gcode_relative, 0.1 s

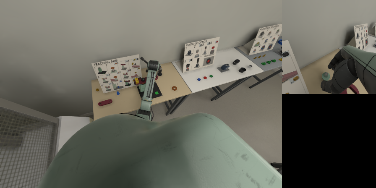R 570 -461 184, 43 10 -90, 22 -98 0, 27, tips 19 24 149, 20 89 150, 8 52 90, -13 48 79. Base. Head -34 60. Camera 84 -37 830, 41 -28 -87, -56 -83 0

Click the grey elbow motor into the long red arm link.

G91 G1 X5.4 Y-11.8 Z-8.1 A-0.7 B1.8 C2.8 S21.3
M100 (thumb) 0.0 -4.2 0.0
M100 (index) 0.1 -1.6 0.1
